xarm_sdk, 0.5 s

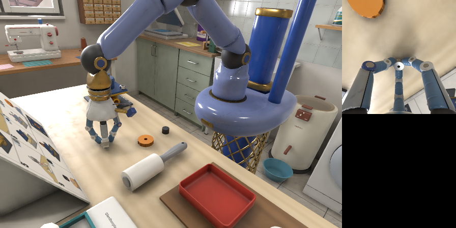R 594 -67 16, 0 0 -100, 99 14 0, 19, tips 0 -18 146, 15 8 146, -16 9 146. Base. Camera 801 448 410, -60 -64 -48, -75 65 6
arm.set_servo_cartesian([593.8, -67.2, 16.5, -180.0, -0.1, 97.9])
arm.set_gripper_position(116)
arm.move_thumb(0.0, -17.7, 146.3)
arm.move_index(14.6, 8.0, 146.3)
arm.move_middle(-16.4, 9.1, 145.8)
base.move(0.0, 0.0, 0.0)

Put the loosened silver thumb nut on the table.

arm.set_servo_cartesian([593.9, -67.2, 16.3, -179.9, -0.1, 97.9])
arm.set_gripper_position(194)
arm.move_thumb(0.0, -25.8, 146.5)
arm.move_index(22.4, 12.8, 146.9)
arm.move_middle(-23.2, 13.0, 146.2)
base.move(0.0, 0.1, 0.0)
